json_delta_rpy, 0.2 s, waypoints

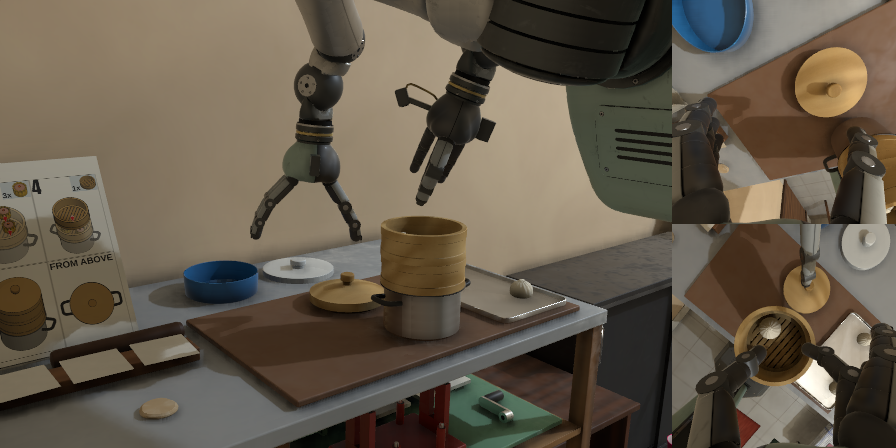R 480 -15 231, 28 21 -94, 70 -71 5, 40, tips 0 -30 145, 23 96 135, 0 28 146, -23 96 135. L 634 99 148, 4 8 -100, -48 -87 -9, 126, tips 0 83 140, 23 -81 143, 0 -81 143, -23 -81 143. Base. Camera -270 704 432, 78 -58 -24, -59 -81 1

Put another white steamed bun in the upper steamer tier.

{"right": {"position": {"x": -4.0, "y": -51.5, "z": 13.4}, "rotation": {"roll": -0.5, "pitch": -0.1, "yaw": -18.5}, "grip": 0.31, "thumb": {"thumb_x": 0.0, "thumb_y": 0.8, "thumb_z": 0.0}, "index": {"index_x": 0.0, "index_y": 5.9, "index_z": -4.4}, "middle": {"middle_x": 0.0, "middle_y": -0.1, "middle_z": 0.0}, "ring": {"ring_x": 0.0, "ring_y": 5.0, "ring_z": -4.0}}, "left": {"position": {"x": 0.0, "y": -0.1, "z": 0.0}, "rotation": {"roll": 0.1, "pitch": 0.0, "yaw": 0.0}, "thumb": {"thumb_x": 0.0, "thumb_y": 0.6, "thumb_z": -0.2}, "index": {"index_x": 0.0, "index_y": -0.3, "index_z": -0.2}, "middle": {"middle_x": 0.0, "middle_y": -0.3, "middle_z": -0.2}, "ring": {"ring_x": 0.0, "ring_y": -0.2, "ring_z": 0.1}}}
